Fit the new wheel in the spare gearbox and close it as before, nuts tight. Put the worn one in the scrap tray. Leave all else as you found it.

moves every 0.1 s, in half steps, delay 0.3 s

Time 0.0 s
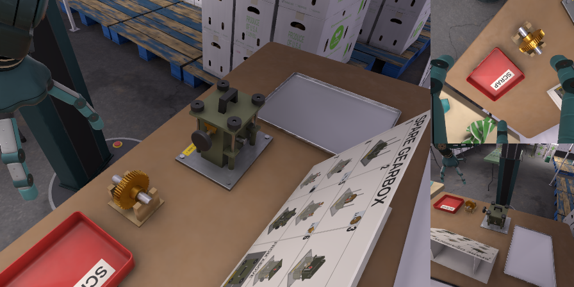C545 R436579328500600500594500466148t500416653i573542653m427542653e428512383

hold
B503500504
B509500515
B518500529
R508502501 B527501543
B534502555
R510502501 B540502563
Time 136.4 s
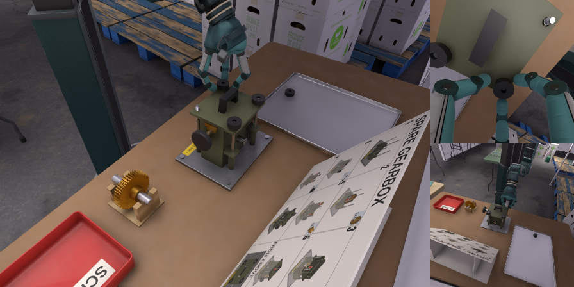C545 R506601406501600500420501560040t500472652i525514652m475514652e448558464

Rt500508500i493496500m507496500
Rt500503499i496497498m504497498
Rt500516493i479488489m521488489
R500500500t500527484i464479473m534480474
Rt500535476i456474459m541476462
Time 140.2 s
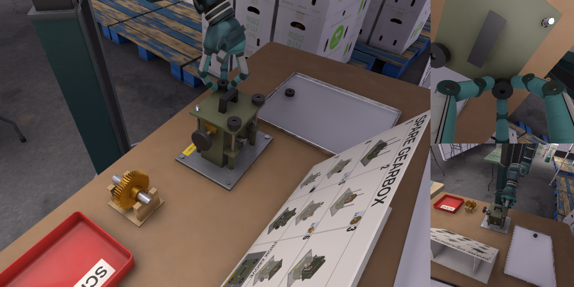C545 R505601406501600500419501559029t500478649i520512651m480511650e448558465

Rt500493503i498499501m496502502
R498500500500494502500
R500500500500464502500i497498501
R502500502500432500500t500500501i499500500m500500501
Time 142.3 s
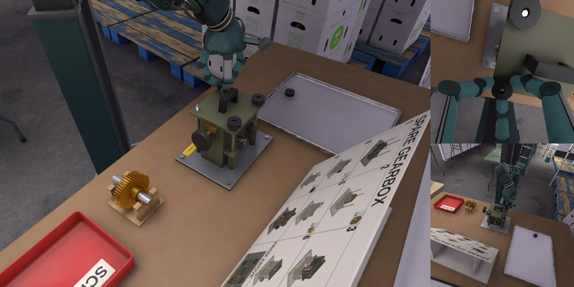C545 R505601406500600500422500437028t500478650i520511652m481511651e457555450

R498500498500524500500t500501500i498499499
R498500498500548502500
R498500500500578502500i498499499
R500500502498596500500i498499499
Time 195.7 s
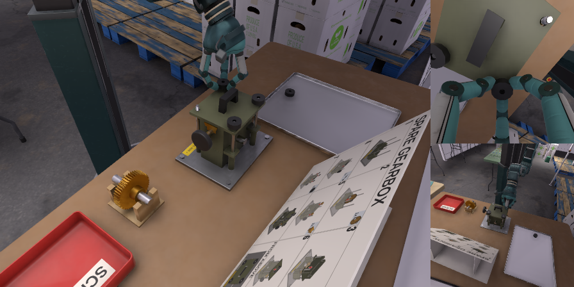C545 R505601406500600500415500553024t500480651i517510651m483510651e448558464

R498490500500428498500t500538473
R498490500500428498500t500537473m542476459
R498490500500426500500
R498490500500426500500
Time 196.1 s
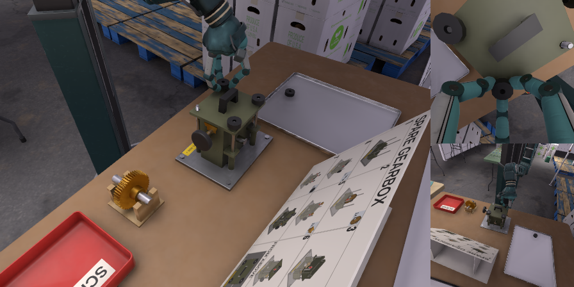C545 R505601406499600500400499507023t500481651i518510651m483510651e451557459

R500490500500432500500
R500490500502458498500
hold
R500490500500498500500
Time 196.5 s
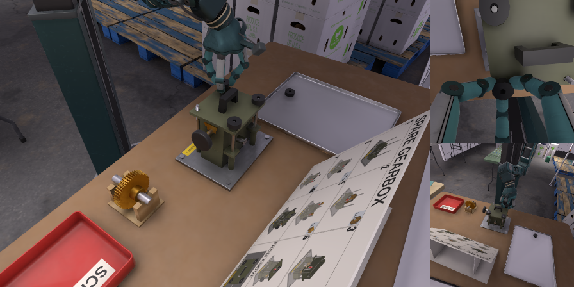C545 R505601406500600500411499454023t500481651i518510651m483510651e455556452

hold
hold
Rt500529482i464479471m535480472
Rt500511495i486492493m514492493
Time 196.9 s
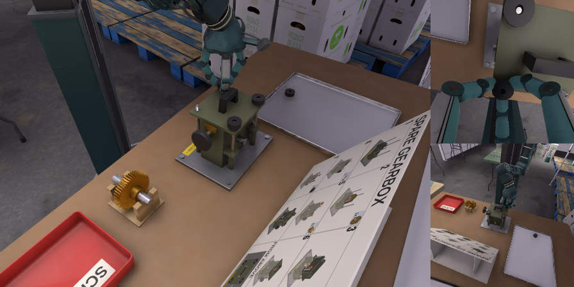C545 R505601406500600500418500443023t500481651i518510651m483510651e456556451

Rt500499500i500500501m500500501
Rt500499500i501500500m499500500
Rt500499499i501500499m499500499
R498498500t500498500i501501499m500500499
Rt500494500i504502499m496503499
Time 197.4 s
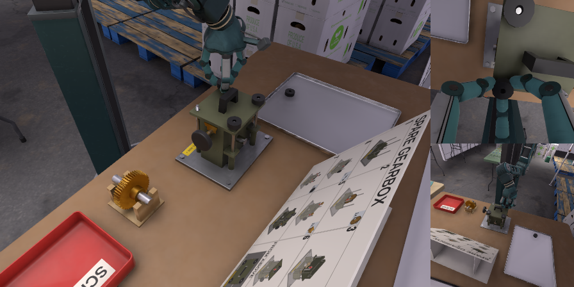C545 R505600406500600500418500443027t500479651i519511652m481511652e456556451

Rt500490501i508504500m492505500
Rt500492501i507504501m491505500
Rm495503501
hold
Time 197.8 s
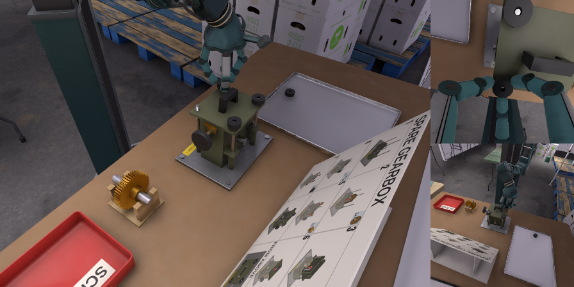C545 R505600406500600500418500443034t500475651i522513651m479512651e456556451

hold
R500502500500502500500
R500504500500516500500t500499500
R500506500500534500500
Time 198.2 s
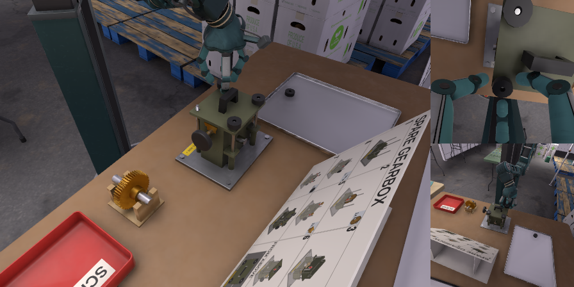C545 R505600406500600500418500443047t500468652i528516652m472516652e456556451

R500504502500560500500
R500502502500584500500
R500500502498594500500
R500500502498594500500
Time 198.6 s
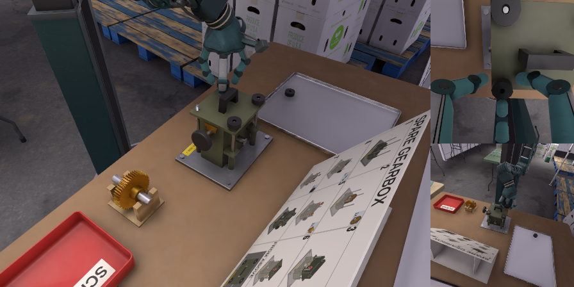C545 R505601406500600501405500467048t500468652i528516652m472516652e454557454

R500500502498594500500
R500498500500588498500
R502498500500556498500
hold
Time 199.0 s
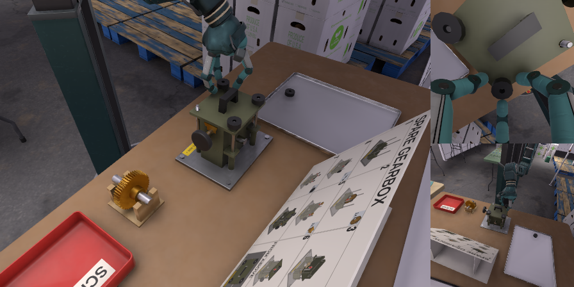C545 R505601406499600500408499538048t500468652i528516652m472516652e449558463

hold
hold
Rt500505500i495497500m505497500
Rt500510500i491495500m510494500
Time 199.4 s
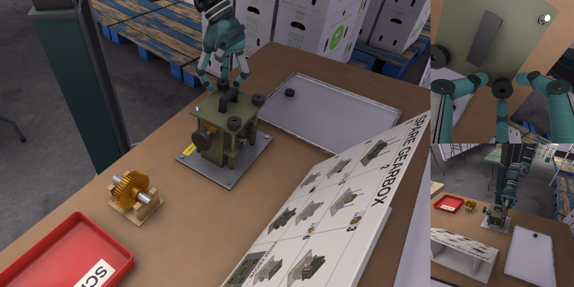C545 R505601406500600500420500559048t500468652i528516652m472516652e448558464

Rt500511500i490494500m510494500
Rt500503500i499499499m501499499
Rt500510496i486492493m514492493
Rt500522488i471484481m527484482
R500500500t500529483i464479473m534480474
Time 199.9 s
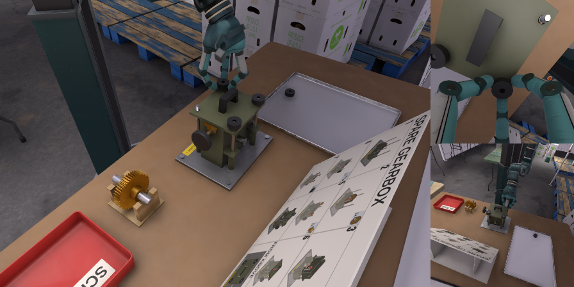C545 R505601406500600500419500559030t500477652i521512653m481511652e448558464

Ri466480475m531482476
Ri467481476
Rm530482477
R502496500500492500500
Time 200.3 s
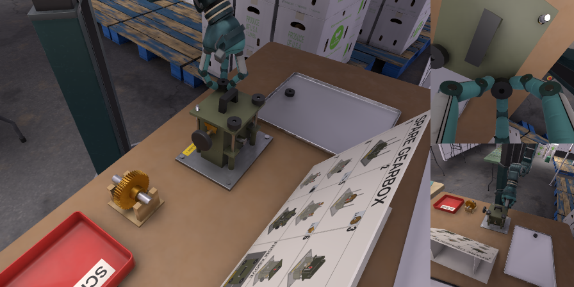C545 R505601406500600500419500559023t500479651i518510651m484509650e448558465

R500492500498478500500
R500490498500460500500t500529482i466480473m532481474
R502492500500442500500t500533479i462478468m536479469
R502492500500430498500t500536475i459476462m539477463
R502492500500428498500t500537474i458475459m540476461
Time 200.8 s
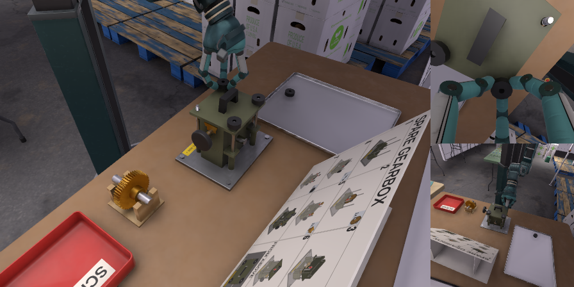C545 R505601406500600500413500549023t500479651i518510651m484509650e448558464

R502492500500428500500
R504490500500428500500i458475460
R504490500502428500500
R504492502502428498500
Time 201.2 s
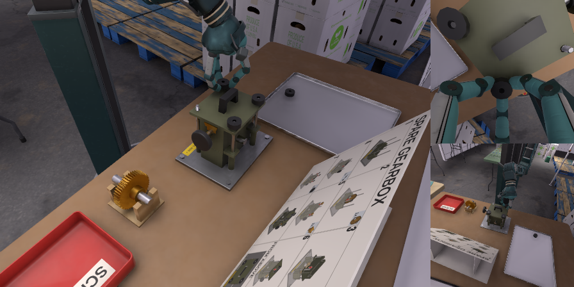C545 R505601406500600500400500500023t500479651i517510651m485509650e451557459

R504492502500444498500
R504492502500472500500
hold
hold
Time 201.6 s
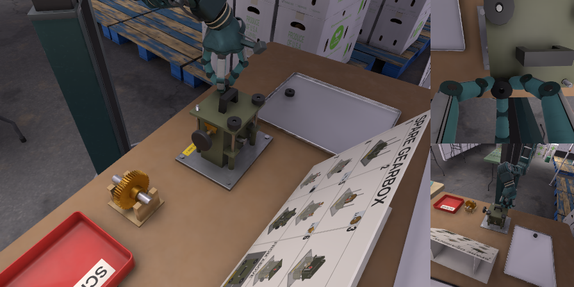C545 R505601406500600500414500449023t500479651i517510651m485509650e455556452

Rt500529482i466479473m533480473
Rt500511495i487492493m513492493
R504492504t500499500i500500501m500500501
Rt500499500i501500500m499500500
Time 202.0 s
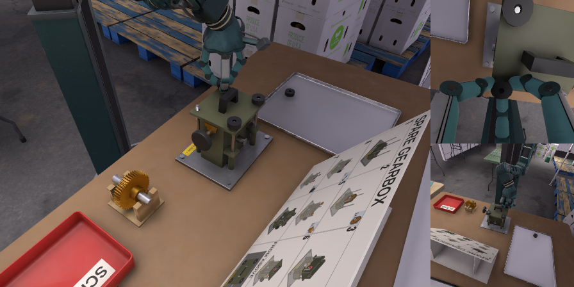C545 R505601405500600500418500443023t500479651i517510651m484509650e456556451

Rt500498500i501500499m499500499
Rt500498500i501500499m500500499
R500500502t500494500i504503499m496502499
Rt500494501i506503500m493504500
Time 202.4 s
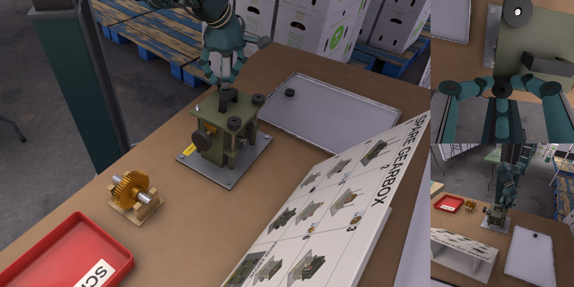C545 R505600406500600500418500443029t500477651i520512652m481511652e456556451

Rt500495501i506504500m492505500
Rt500497501i504502501m495503501
Rm498501501
hold
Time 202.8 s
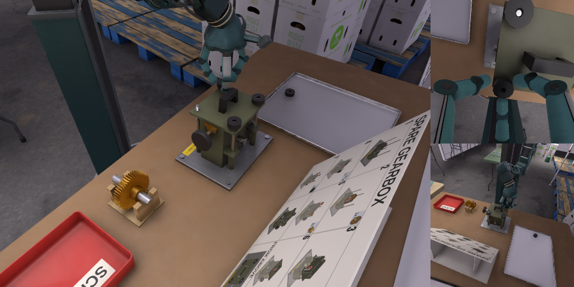C545 R505600406500600500418500443042t500471652i526515652m475514651e456556451

R500502500500504500500t500499500
R500506500500516500500
R498508500500534500500
R498506500500560500500
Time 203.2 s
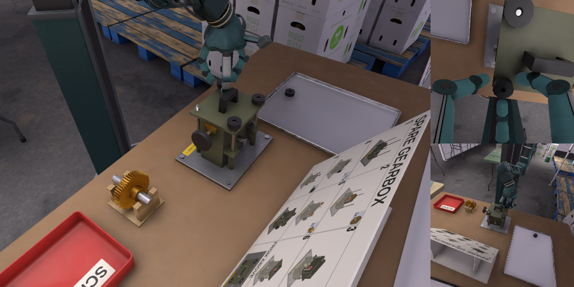C545 R505600406500600500417500444046t500470652i527516652m473516652e456556451

R498502502500584500500
R500498502500594500500
R500498502498594500500
R500500500498594500500
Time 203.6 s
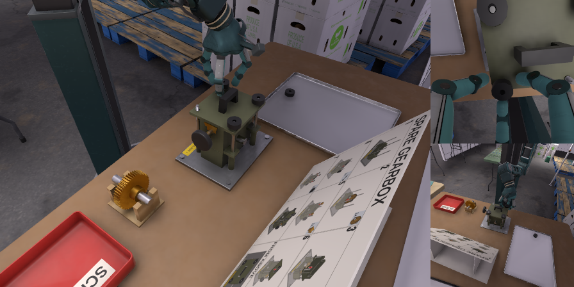C545 R505601406500600501401500485046t500469652i527516652m473516652e452557457

R502500500498588500500
R502498500498556498500
hold
hold
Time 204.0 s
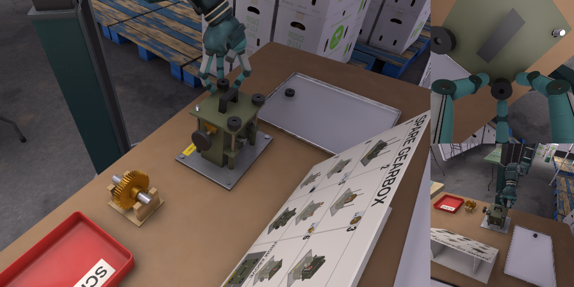C545 R505601406500600500415499553046t500469652i527516652m473516652e448558464

hold
Rt500505500i495497500m504498500
Rt500510500i491495500m509495500
Rt500511500i490494500m510494500
Rt500503499i495497498m505497498
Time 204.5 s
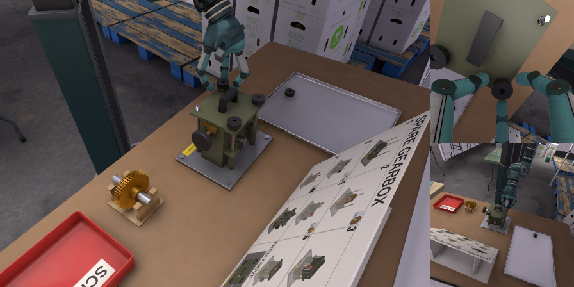C545 R505601406500600500420501559045t500470652i527515652m473515652e448558465

Rt500516492i480488488m520488488
Rt500530482i464479472m534480473
Rt500538473i457475458m542476460
Rm540477461
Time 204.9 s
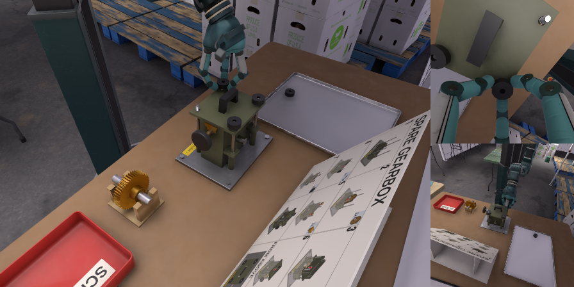C545 R505601406500600500419500559026t500478652i519511651m482510651e448558465

Rm540477462
Rt500535476
R498494500500492500500
R498490500500478500500
R498490500500460500500
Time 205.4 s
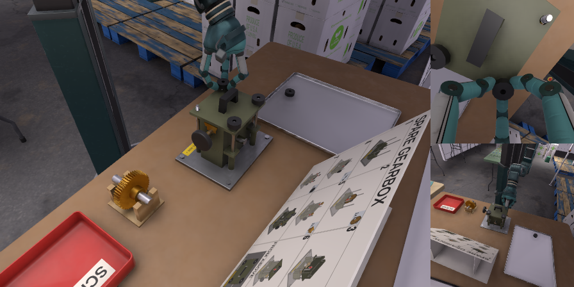C545 R505601406500600500419500559023t500480650i518511651m484509650e448558465

R498490500500442500500
R498488498500430500500
R498490498500428498500
R498490498500428498500
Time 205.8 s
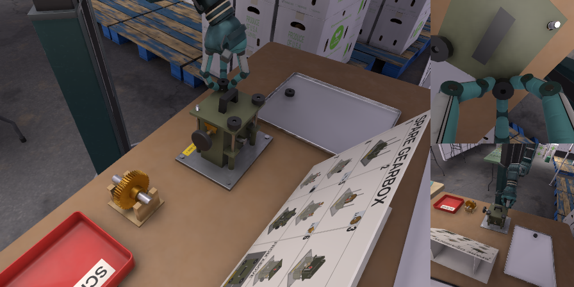C545 R505601406499600500408499540023t500480650i518511651m484509650e449558463

R498490498500426498500
R498490498502426500500
R500490498502428500500
R500490498500444500500
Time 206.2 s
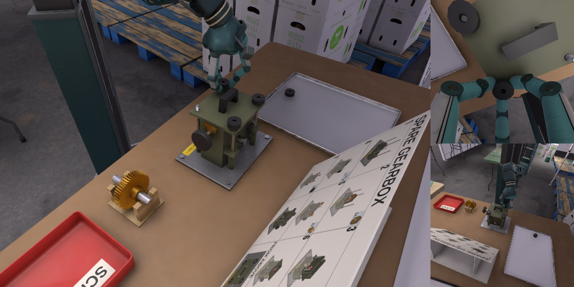C545 R505601406500600500401500486023t500481650i518511651m484509650e452557457

R500488498500474498500
Ri457474458m539478463
hold
R500490498500500500500
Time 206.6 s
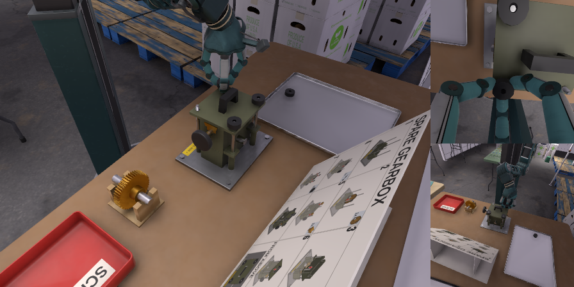C545 R505601406500600500417500444022t500481650i518511651m484509650e456556451

hold
Rt500519490i474484483m523487485
Rt500501500i499500500m501500500
Rt500499500i501500500m499500500
Rt500499499m499500499
R500496500t500499499i501501499m500500499
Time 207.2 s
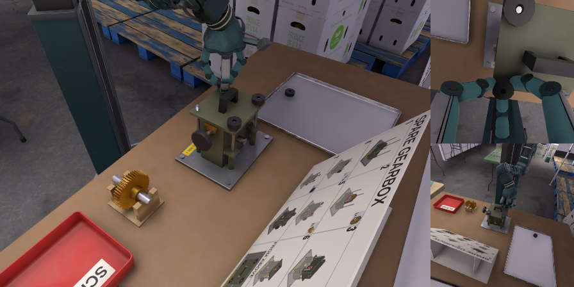C545 R505601406500600500417500444023t500480650i519511651m484509650e456556451

Rt500498499i502501499m500500499
Rt500493500i506503500m494503500
Rt500492501i506503501m492505501
Rt500494502m492505502
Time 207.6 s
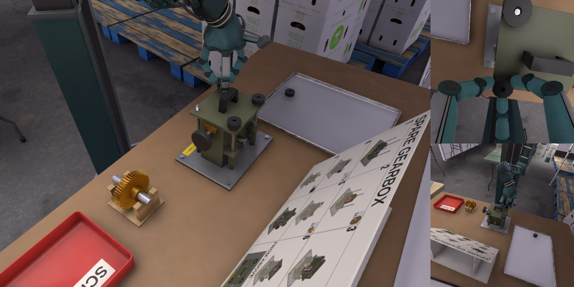C545 R505599406500600500417500444029t500477650i521512651m481511651e456556451

Rm496502501
Ri501501501m499501501
hold
R500502500500508500500
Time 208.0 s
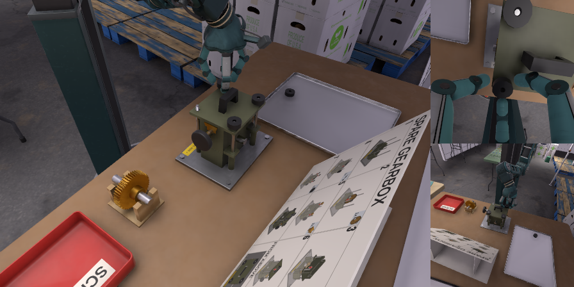C545 R505600406500600500417500444044t500469652i526515652m473515652e456556451

R500506502500522500500
R498508502500546500500
R500504500500574500500
R500500500500590500500
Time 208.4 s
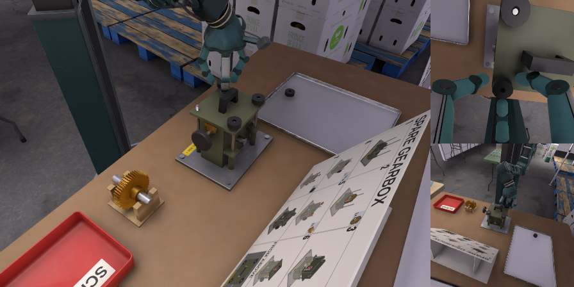C545 R505600406500600500413500450046t500469652i527516653m473516653e455556452

R500498502498594500500
R500500502498596500500
R500500500500596500500
R500500500500574498500
